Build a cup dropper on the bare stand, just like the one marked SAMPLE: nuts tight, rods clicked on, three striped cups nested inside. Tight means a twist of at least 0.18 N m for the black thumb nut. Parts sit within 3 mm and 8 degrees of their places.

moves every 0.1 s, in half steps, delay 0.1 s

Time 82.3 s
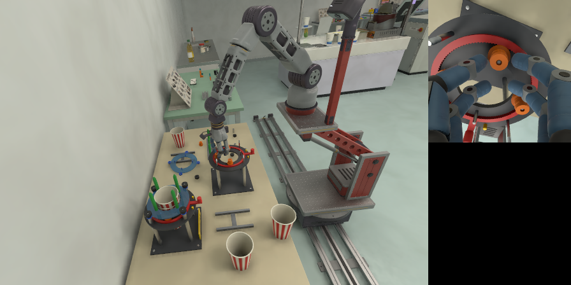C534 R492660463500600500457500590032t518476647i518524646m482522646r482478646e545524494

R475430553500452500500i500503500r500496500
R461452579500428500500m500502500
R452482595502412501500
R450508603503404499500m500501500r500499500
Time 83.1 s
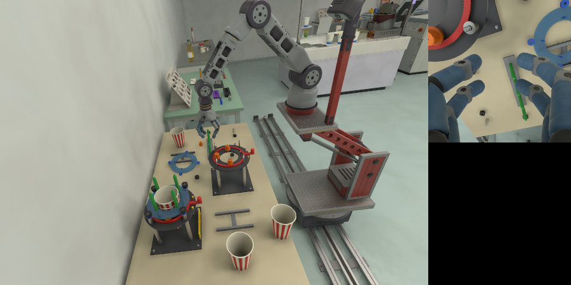C534 R476654497500600500400500504041t518472647i518528647m482528646r482472646e537523515

R452560599502406501500
R452560599502406501500
R452560599502406501500
R452560599502406501500
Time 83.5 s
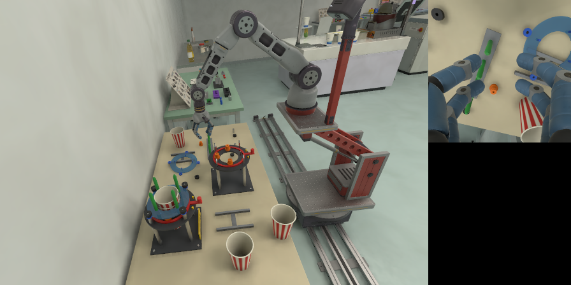C534 R466667518500600499419500441041t518472647i518528647m482528646r482472646e526533526

R453562597502406501500
R454564596502410501500
R457566590502414501500
R465562575502430501500
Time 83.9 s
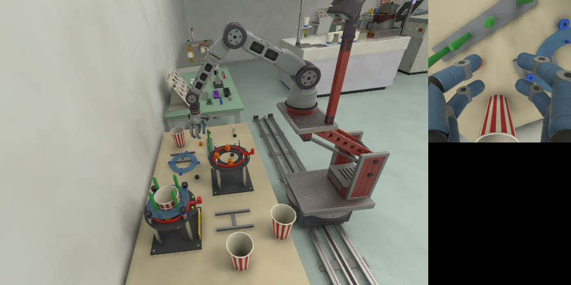C534 R457680538501600499472500404041t518472647i518528647m482528646r482472646e517547537

R473554556501448503500
R485544531501468503500
R492534514502486501500
R499518502
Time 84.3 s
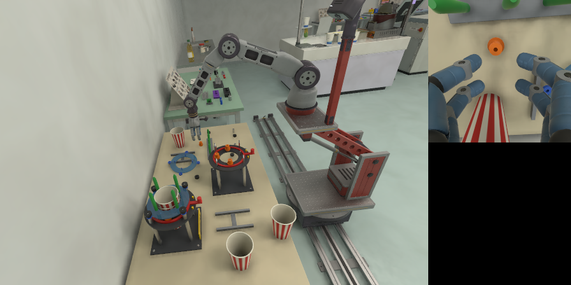C534 R452691548500600499505499400041t518472647i518528647m482528646r482472646e513556542

hold
hold
hold
R499526502t500502500i500498500m500498500r500501500
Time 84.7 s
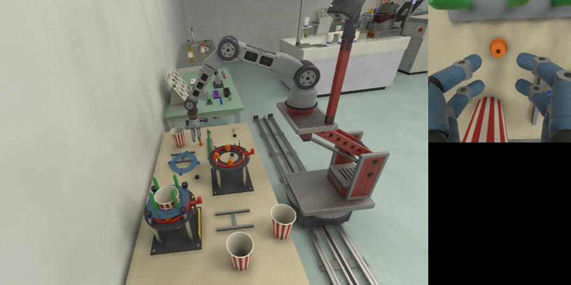C534 R452692548500600500505500400041t518472647i518528647m482528646r482472646e513556542

R501550503t500506500i500495500m500495500r500505500
R501556503t500509500i500492500m500492500r500508500
R500540500t500511500i500490500m500490500r500511500
R500524500t500511500i500489500m500489500r500511500
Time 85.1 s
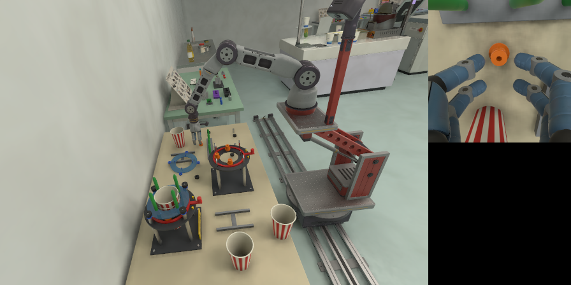C534 R452701549500600500505500400028t518479647i518522647m482522647r482477646e510564542

Rt500506500i500490500m500490500r500511500
Rt500501500i500499500m500495500r500505500
Rt500503499i500497499m500499500r500501500
Rt500509496i500489495m500493496r500507496
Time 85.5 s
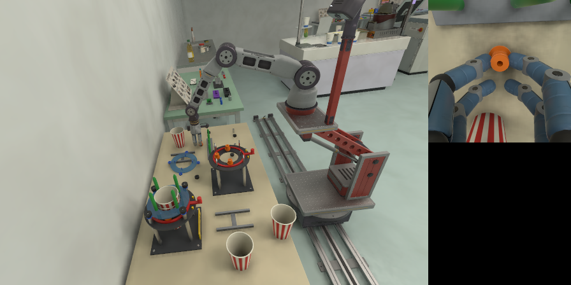C534 R452703549500600500505500400017t518484648i518517647m482513647r482488647e510565542

Rt500515494i500480492m500484493r500515493
Rt500518492i500475488m500480490r500520490
Rr500514493
R500496500r500514493
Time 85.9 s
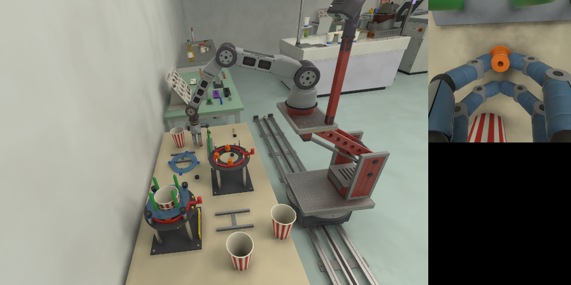C534 R452703549500600500505500400014t518487647i518516647m482505643r482494643e510565542

R501476498i500475489
R505450491500498500500
R518420471500496500500
R534400450500494500500
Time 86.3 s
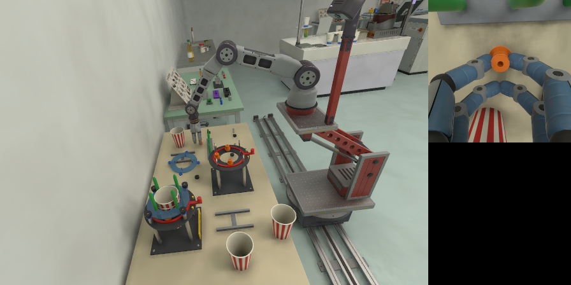C534 R453696547500600500506500400013t518487647i518516646m482505643r482495643e513556541

R547392437500492500500
R551400428500490500500
R560416417498488499500
R568432407499488497500
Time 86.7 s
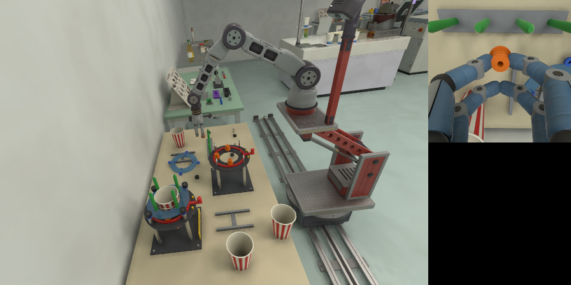C534 R463675534499600500512500401013t518487647i518516646m482505643r482495643e524536531

R570446402499488497500
R572452398501486498500
R573454397500486500500
R573454397498486499500
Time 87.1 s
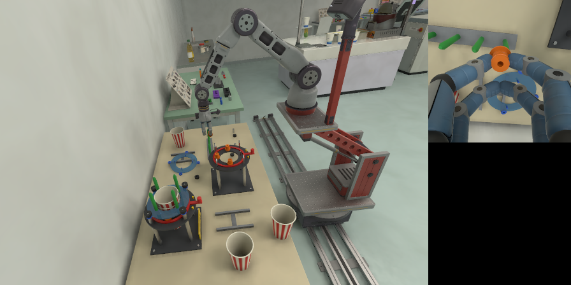C534 R477663513499600501522501402013t518487647i518516646m482505643r482495643e536523519

R573454397498488499500
R573456397499486497500
R574462395499486497500
R574472395498486499500
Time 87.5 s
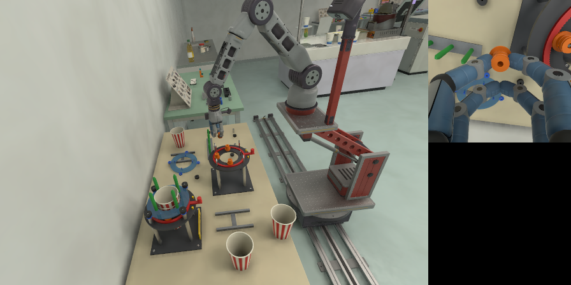C534 R492654491500600500531500405013t518487647i518516646m482505643r482495643e548515509

R576484391498486499500
R575496393498486499500
R565504408498488499500
R550510430500492500500
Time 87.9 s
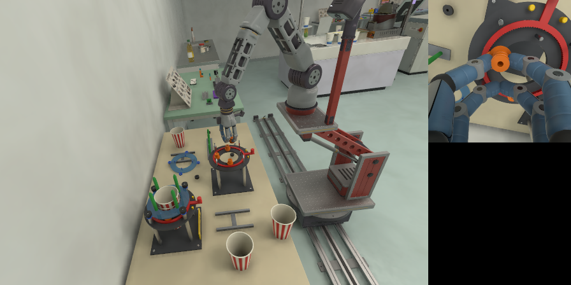C534 R507651469499600500540500408013t518487647i518516646m482505643r482495643e557513498

R530518457501494498500
R515524481
R505518496
R501506498498500499500
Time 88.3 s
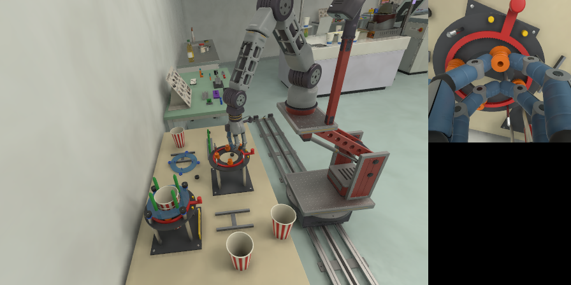C534 R513655461500600501543501410013t518487647i518516646m482505643r482495643e557515493

hold
hold
R499502502
R498504503
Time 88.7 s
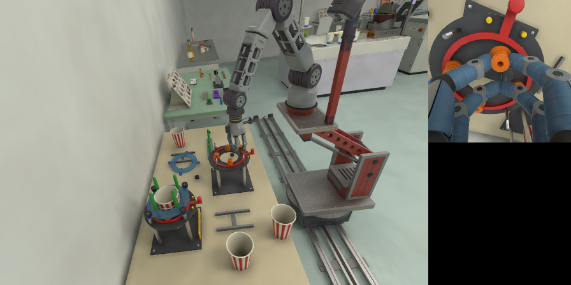C534 R513655461500600500543500410013t518487647i518516646m482505643r482495643e557515493

R498508503
R499510502
R499512502
R500512500
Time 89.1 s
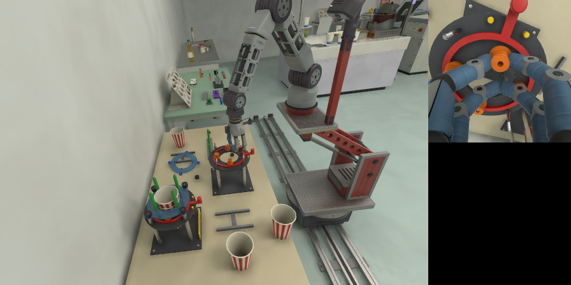C534 R513657462500600500543500410013t518487647i518516646m482505643r482495643e556516493

R500512500
R500512500
R500512500
R500512500
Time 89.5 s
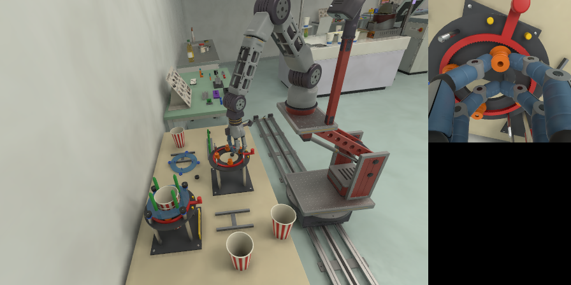C534 R513659462500600500543500410013t518487647i518516646m482505643r482495643e554517492

R500510500
R498510499
R498512499
R500512500
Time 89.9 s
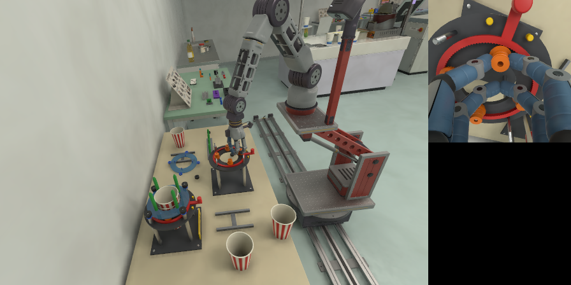C534 R512661462500600500543500410013t518487647i518516646m482505643r482495643e553519491

R500510500
hold
R500504500
hold
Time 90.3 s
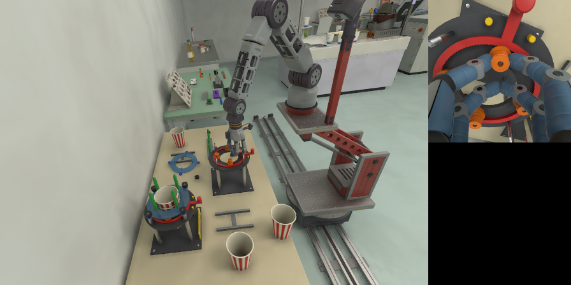C534 R512663462500600500543500410013t518487647i518516646m482505643r482495643e552519490

hold
R500500500t500513495i500481493m500490495r500510495
Rt500504498i500493498m500496498r500504498
Rt500499500i500500499m500501500r500499500
R500500500i500501500
hold
Rt500499500m500501500r500499500
Rt500497500i500502500m500503500r500497500
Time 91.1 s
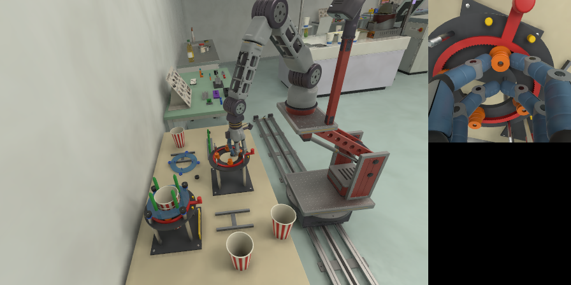C534 R513663462500600500543500410018t518485647i518518647m482507644r482493644e552519490

Rt500493499i500506499m500509501r500491501
Ri500508499m500511502r500489502
Rt500496500i500504500m500510502r500490502
R500496500m500507502r500493502
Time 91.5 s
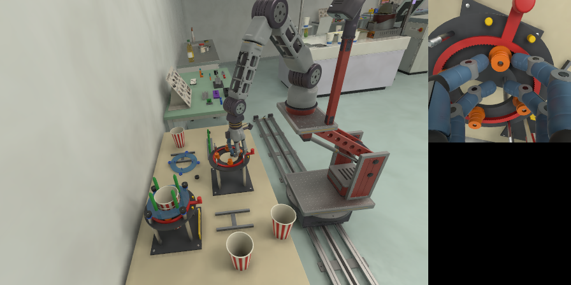C534 R513663462500600500543500410030t518478646i518524646m482516645r482484645e552519490

R499474502t500497500i500502500m500507501r500493501
R500450509t500496500i500502500m500506501r500494501
R509434542
R517436580m500503500r500497500
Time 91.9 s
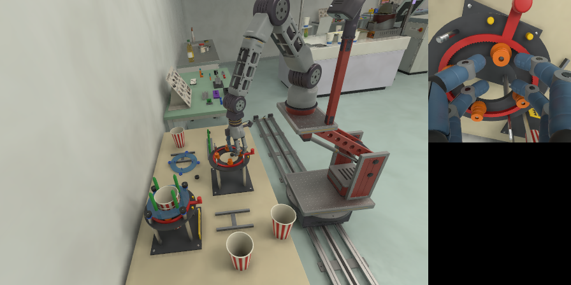C534 R513656463500600500543500410035t518475646i518526646m482524646r482476646e557514495

R522458613
R524490625r500499500
R525528624
R522558613
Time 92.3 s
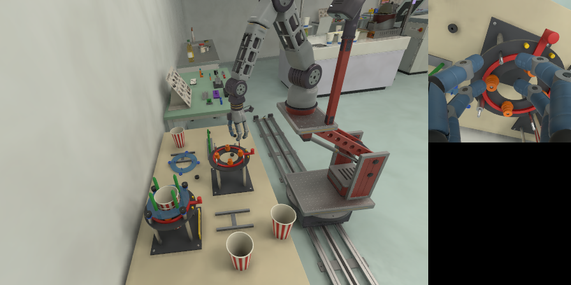C534 R518650486500600499543499410037t518474646i518526646m482526646r482474646e561506509

R517590594502500501500
R515608579
R514618570
R513616567
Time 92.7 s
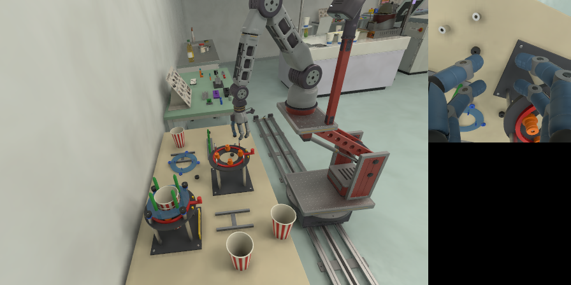C534 R522669505500600500544500410037t518474646i518526646m482526646r482474646e544517513

R511600554
R509580542
R505556524
R500540512
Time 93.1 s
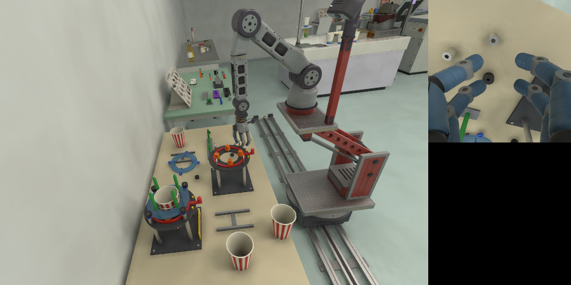C534 R524688515500600500543500410037t518474646i518526646m482526646r482474646e528532516

R501520503
hold
hold
hold
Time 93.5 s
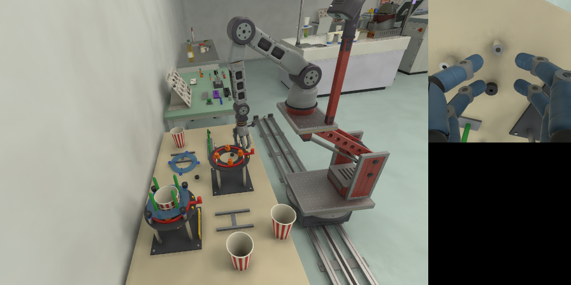C534 R524692516500600500543500410037t518474646i518526646m482526646r482474646e526535516

R503528504t500501500i500499500m500499500r500501500
R503552506t500505500i500495500m500495500r500505500
R502558505t500508500i500492500m500492500r500508500
R503542502t500510500i500489500m500489500r500511500
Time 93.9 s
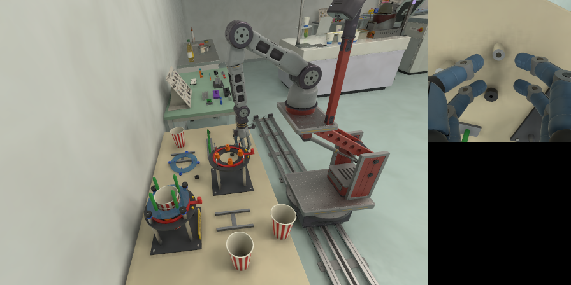C534 R525699517500600500543500410031t518477646i518524646m482524646r482477646e521543516

R500526500t500511500i500489500m500489500r500511500
Rt500503499i500496499m500496499r500504499
R500500500t500507497i500489496m500490496r500511496
Rt500512495i500482492m500484493r500516493
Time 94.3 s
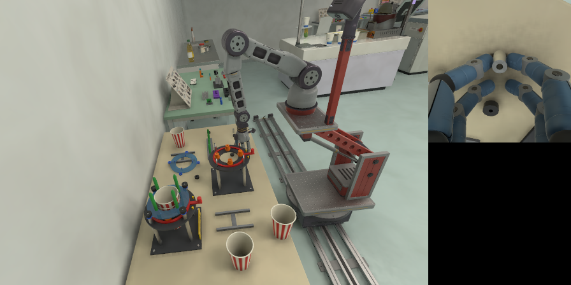C534 R525703517500600500543500410014t518485646i518515646m482513646r482487646e519546515

Rt500514494i500480491m500482492r500518492
Rt500514494i500480491
hold
hold
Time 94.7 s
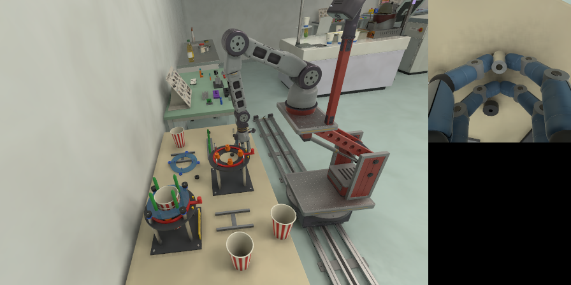C534 R525703517500600500543500410010t518487646i518513646m482506643r482495643e519546515

R499480497
R498454495500502500500
R494424478500504500500
R489406462500508500500
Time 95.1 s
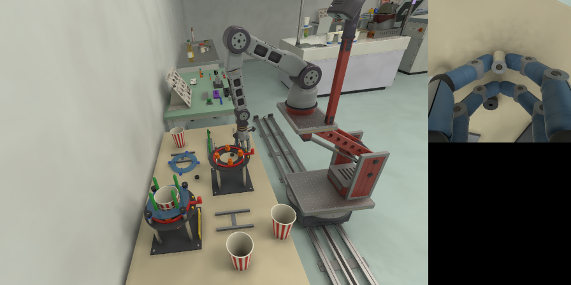C534 R525697516500600500543500410010t518487646i518513646m482506643r482495643e525537515

R486396451500510500500
R484396450501510498500
R483398447501510498500
R484398446500510500500
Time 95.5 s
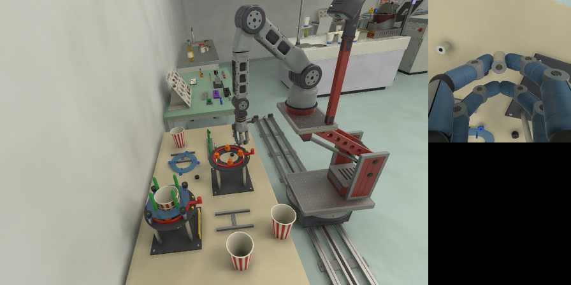C534 R521676506500600500537500407010t518487646i518513646m482506643r482495643e543518511

R484400446498510499500
R482402442498512499500
R478414428498514499500
R477428418500516500500
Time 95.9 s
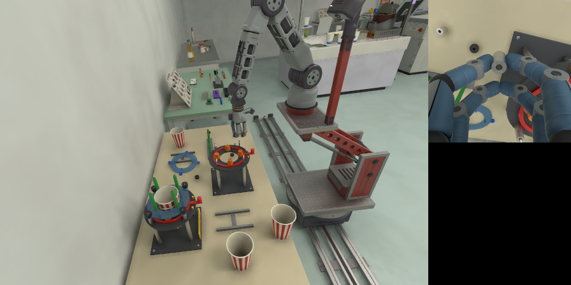C534 R518655494500600500529500404010t518487646i518513646m482506643r482495643e559507510

R476456423500514500500
R481482435498512499500
R488508459498508499500
R495520484
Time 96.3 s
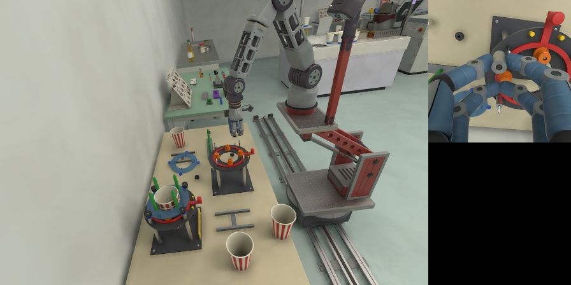C534 R513648479500600500519500402010t518487646i518513646m482506643r482495643e561508505

R497518496
hold
hold
hold
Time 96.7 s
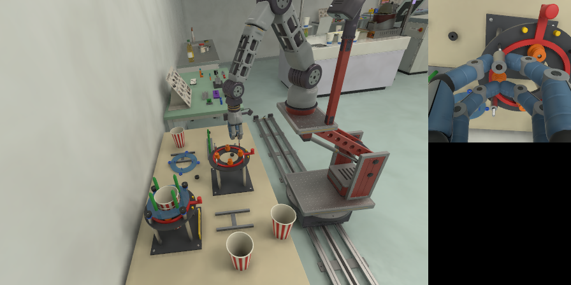C534 R513650478500600500518500402010t518487646i518513646m482506643r482495643e559509504

R500502500
R500506500
R500510500
R500512500
R500512500
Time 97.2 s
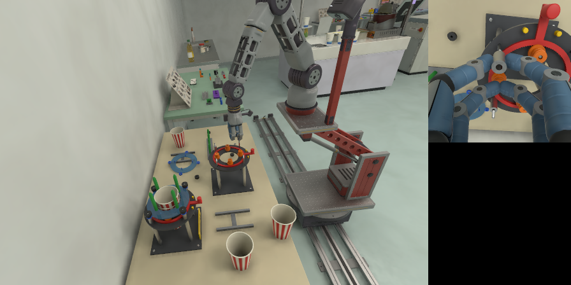C534 R513652478500600500518500402010t518487646i518513646m482506643r482495643e558510504

R500510500
R500510500
R500510500
R500512500
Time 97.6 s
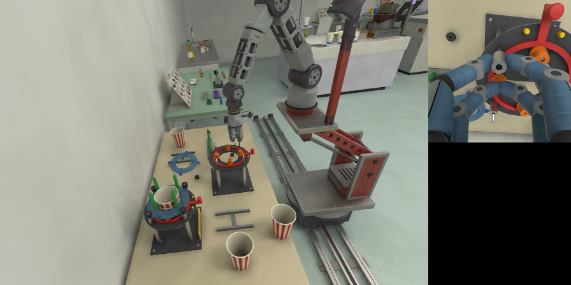C534 R513654478500600500518500402010t518487646i518513646m482506643r482495643e557511503

R500512500
R500512500
R500510500
R500510500
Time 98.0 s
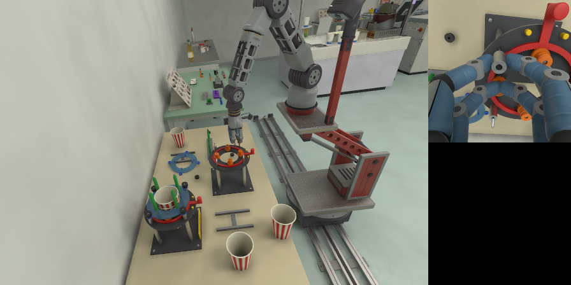C534 R513657478500600500518500402010t518487646i518513646m482506643r482495643e555512502

R500510500
R500512500
R500512500
R500510500
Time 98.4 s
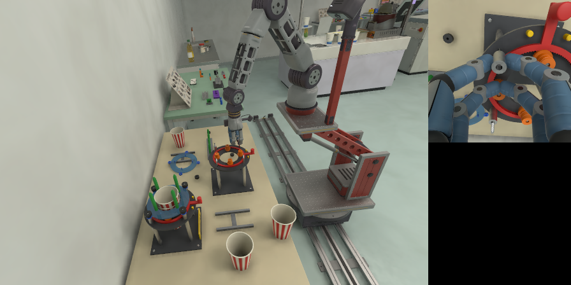C534 R513659478500600500518500402010t518487646i518513646m482506643r482495643e554514501

R500510500
R500510500
R500512500
R500512500
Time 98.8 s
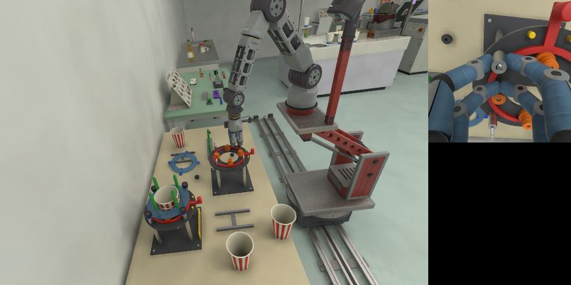C534 R513661478500600500518500402010t518487646i518513646m482506643r482495643e552515500

R500512500
R500510500
R500510500
R500508500
